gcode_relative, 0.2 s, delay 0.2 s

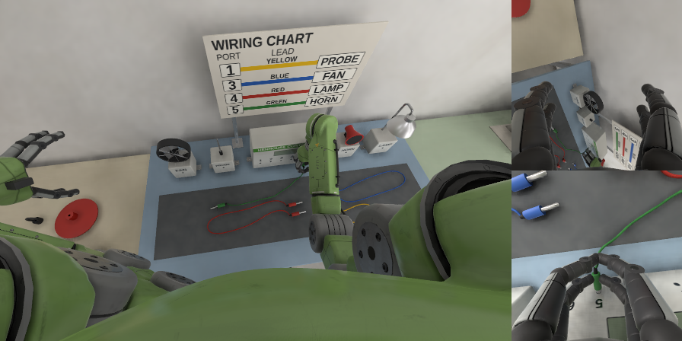R 443 -266 52, -1 0 -100, 12 99 0, 0, tips 19 -1 145, 18 5 147, -18 10 146, -18 -12 147. L 394 439 349, 70 -11 -70, 69 -15 71, 126, tips 18 74 147, 18 -74 147, -18 -74 147, -18 74 147. Base. Head -9 63. Camera 91 -9 775, 45 -7 -89, -15 -99 0

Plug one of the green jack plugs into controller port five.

T1 G91 G1 X-1.9 Y0.4 Z-1.2 A0.0 B0.0 C0.0 S0.2
T2 G91 G1 X1.6 Y-0.2 Z-0.5
